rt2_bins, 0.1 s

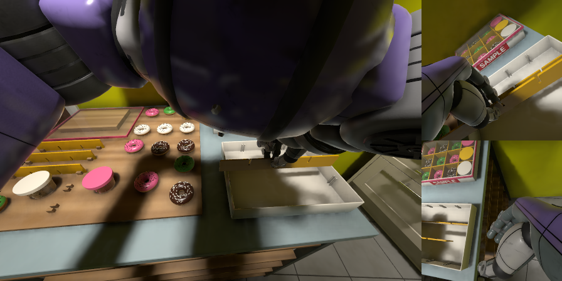R 411 -440 181, -41 68 -61, 81 -3 -59, 39, tips 15 20 124, 21 74 125, 4 74 125, -12 75 122. L 411 -151 94, 5 2 -100, -100 1 -5, 0, tips 15 -41 122, 23 -54 124, 5 -55 124, -10 -43 56. Base. Camera 223 -6 317, 76 -5 -65, -7 -100 0

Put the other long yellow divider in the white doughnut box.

0 128 128 128 128 128 128 151 128 128 128 128 128 128 128 128 128 128 128 128 126 124 125 128 128 128 255 128 128 128 128 128 128 128 128 128 128 128 128 128 128 128
